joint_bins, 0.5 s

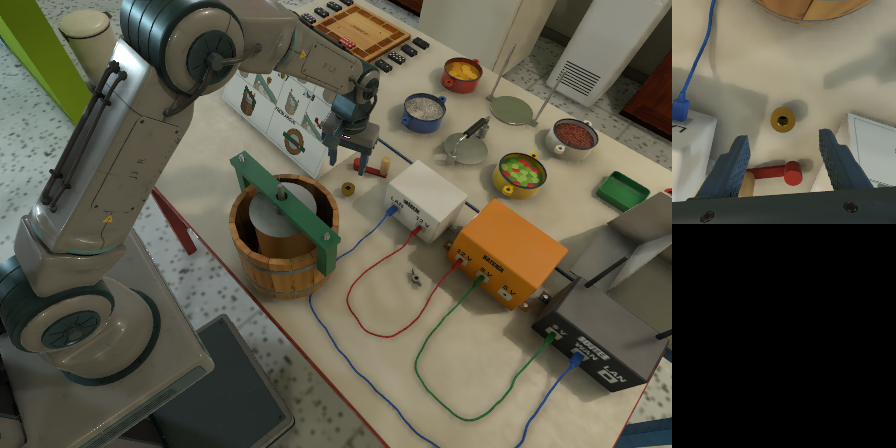R joints -4 41 4 90 -4 49 -20, 623 60 124, -1 -1 -100, -48 88 0, 60. Torso joints 517. Base. Camera 220 -376 786, 36 41 -84, 79 -61 4

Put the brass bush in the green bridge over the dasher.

121 151 120 120 133 113 154 138 128 128 128 128
